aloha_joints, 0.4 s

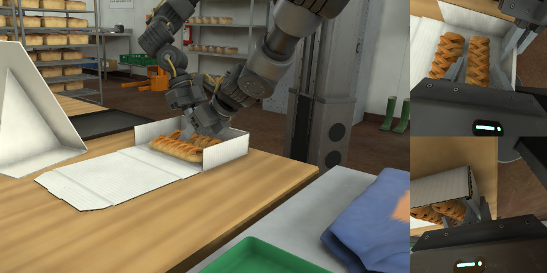R joints 46 6 -86 83 -60 -19 31, 325 80 28, -25 43 -87, -87 -50 0, 9. L joints 51 45 -124 110 15 -24 -129, 359 148 32, 35 -60 -72, -87 -50 0, 65. Torso joints 886. Base. Camera 611 986 305, -31 -90 -30, -95 31 3
[0.896, 0.787, -2.169, 1.925, 0.267, -0.425, -2.247, 0.59, 0.803, 0.107, -1.507, 1.443, -1.054, -0.324, 0.535, 0.08, 0.886, 0.000, 0.000, 0.000]

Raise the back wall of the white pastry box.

[0.990, 0.884, -2.150, 2.091, 0.192, -0.485, -2.218, 0.23, 0.803, 0.105, -1.506, 1.438, -1.056, -0.317, 0.534, 0.00, 0.886, 0.000, 0.000, 0.000]
